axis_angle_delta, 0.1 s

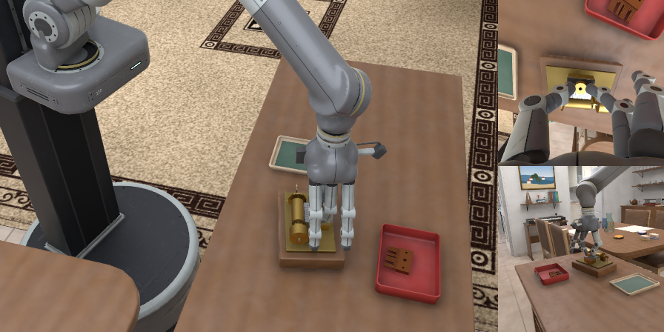R 724 13 96, 0 0 -100, 55 -83 0, 17, tips 0 -22 176, 30 98 176, 0 18 178, -30 95 176. Camera 977 -684 898, -38 61 -69, 85 53 0

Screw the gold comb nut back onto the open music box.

position: -0.1 -0.1 -0.3; rotation: -0.05 0.11 -0.99 4.7; gripper: 0.2; thumb: 0.0 1.1 -0.4; index: 0.0 0.0 0.0; middle: 0.0 -1.8 -0.6; ring: 0.0 0.0 0.0
